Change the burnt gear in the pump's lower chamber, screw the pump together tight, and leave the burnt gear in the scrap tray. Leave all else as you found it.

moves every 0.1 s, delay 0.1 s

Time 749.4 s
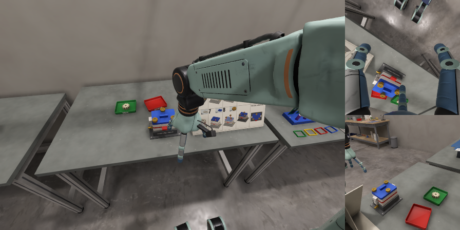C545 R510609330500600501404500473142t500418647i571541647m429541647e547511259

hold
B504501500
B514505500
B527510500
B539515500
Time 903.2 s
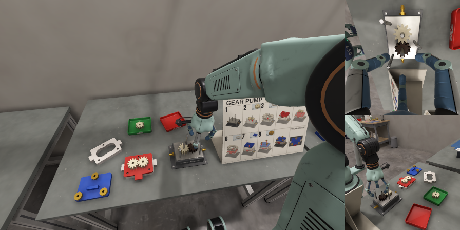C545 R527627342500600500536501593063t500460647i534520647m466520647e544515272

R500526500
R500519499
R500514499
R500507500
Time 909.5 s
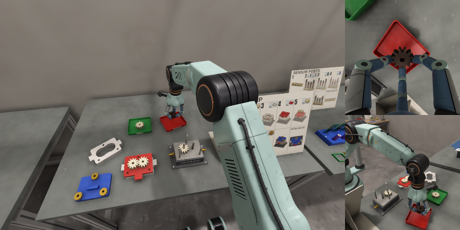C545 R502640393500600499580500560033t500468646i528516646m492504646e528549316

hold
Rm506495496
Rm507495496
hold
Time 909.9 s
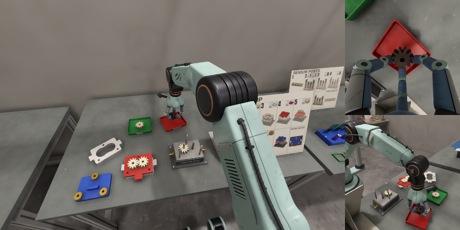C545 R502640393500600500580500560033t500468646i528516646m491505646e528549316

hold
R499506499500500499500
R498512499500501498500
R498518499500501497500
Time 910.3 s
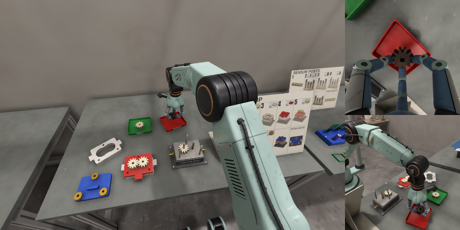C545 R501641393501600500580500560033t500468646i528516646m491505646e527550316

R499520499
R499516500
R500512500
hold
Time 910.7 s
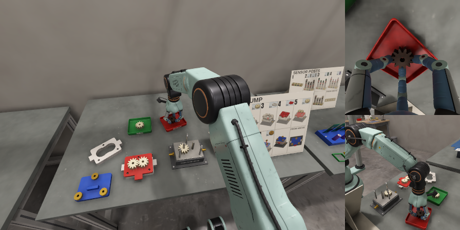C545 R501649393503600500581498559033t500468646i528516646m491505646e526553318

R500501500
hold
Ri494495498
Rt500493500i505503500m497502500
hold
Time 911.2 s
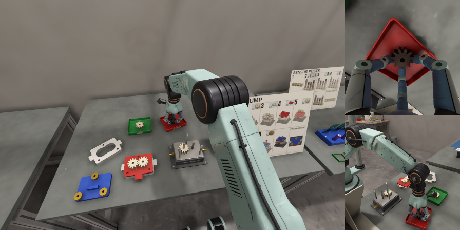C545 R501650393503600500581498559034t500468646i528516646m491505646e526553318

Rt500492500
Rt500494500i505503500m497502500
Rt500497500i504503500m497502499
Rt500499501i503502501m497502500
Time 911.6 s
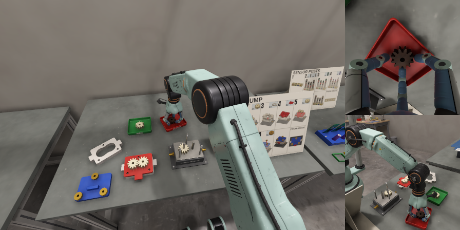C545 R501651393503600500581498559047t500459646i534520646m488507646e526553318

Rm496502500
Rm495503501
hold
hold
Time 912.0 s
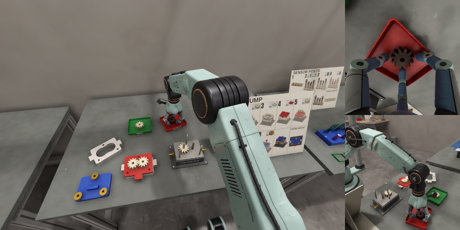C545 R501651393503600500581497559052t500459647i536521647m483509646e526553318

R500492500
R499483500
R494473499
R487468497500501500500
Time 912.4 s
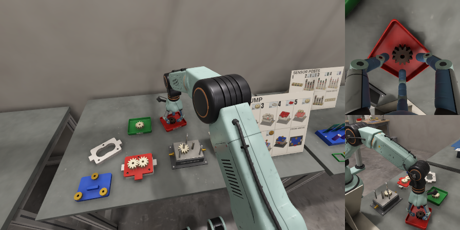C545 R501645393503600500581497559053t500459647i536521647m482510647e526552317

R473476494500503500500
R460489492500505501500
R451497490500506501500
R448499489500506501500
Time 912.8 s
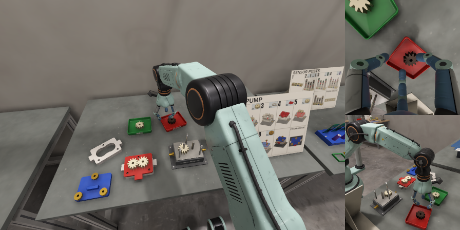C545 R487637390502600500584498554053t500459647i536521647m482510647e522550314

R448500490500505501500
R449501490500505501500
R453501491500505501500
R459503491500505501500
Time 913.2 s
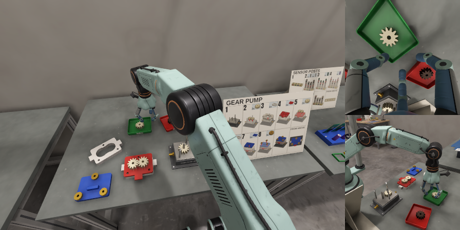C545 R464637385501600500588499547053t500459647i536521647m482510647e511557313

R475508494500503501500
R487511497
R496507500
R499502500
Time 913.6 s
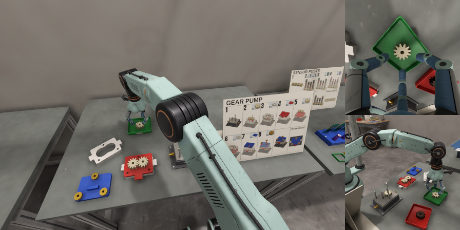C545 R454640383501600500590499544053t500459647i536521647m482510647e504563313

hold
R500500500
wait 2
R501506499500502501500
R502512498500504501500
